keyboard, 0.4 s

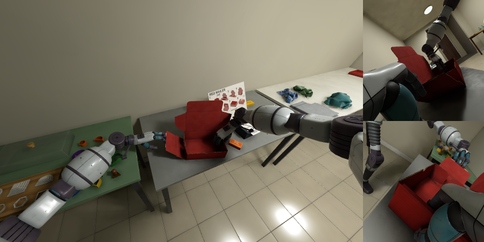R 279 707 540, -3 100 1, -96 -3 -28, 3, tips 25 43 154, 31 69 153, 8 65 146. L -147 652 493, 54 81 22, -75 59 -30, 58, tips 22 -20 153, 29 -98 155, 6 -100 154. Base. Head 0 42. Camera 1516, 0 67 74, 100 0 0

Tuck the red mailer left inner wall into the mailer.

R> d1 r1 x3 L> d29 r10 w4 thumb 0 -4 0 index 1 1 0 middle 0 -1 0
